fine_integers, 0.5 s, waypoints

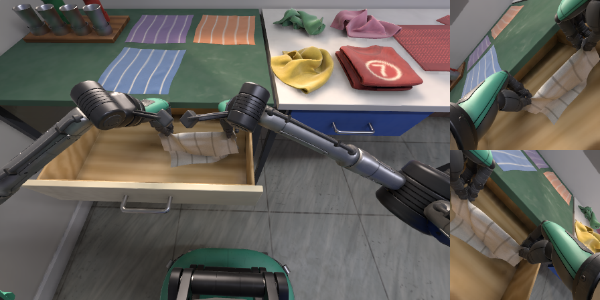R 508 12 748, 1 0 -100, 98 22 0, 0, tips 14 38 125, 18 50 125, 4 49 126, -13 47 122, -28 49 110. L 505 187 751, 1 0 -100, -98 20 -1, 0, tips 15 -41 125, 23 -51 126, 4 -51 125, -13 -47 122, -27 -49 109. Base. Camera 198 3 1152, 52 3 -85, 4 -100 -1
50792,1171,74773,19582,24473,5,0,1395,3762,12497,1805,5014,12535,373,4877,12642,-1267,4676,12192,-2774,4883,10957,50490,18656,75061,-19873,24280,-108,0,1525,-4095,12511,2277,-5109,12592,446,-5060,12540,-1269,-4723,12179,-2714,-4882,10924,0,0,0

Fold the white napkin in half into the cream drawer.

50102,1212,76198,19583,24472,11,0,1803,6372,11420,1908,3595,11951,491,4093,12238,-1268,4671,12193,-2758,4928,10955,49921,18802,76429,-19764,24344,-133,51,1818,-6670,11366,1966,-3580,11908,485,-4430,12248,-1269,-4718,12180,-2750,-4963,10923,-39,-9,-1
